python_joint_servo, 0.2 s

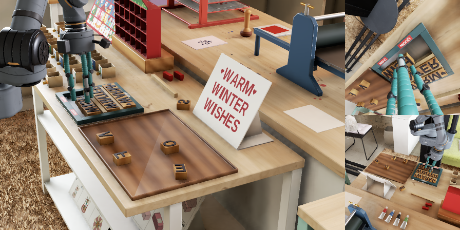R joints 52 -103 33 114 -23 49 -134, 370 87 42, -1 -20 -98, -1 98 -20, 47. Torso joints 731. Base. Camera -115 -1456 766, 41 80 -44, 89 -45 1
arm.servo_j([0.904, -1.800, 0.584, 1.984, -0.400, 0.862, -2.341])
arm.gripper.move(0.047)
torso.move(0.731)
base.move(0.000, 0.000, 0.000)

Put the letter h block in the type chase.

arm.servo_j([0.908, -1.802, 0.589, 1.987, -0.400, 0.853, -2.338])
arm.gripper.move(0.042)
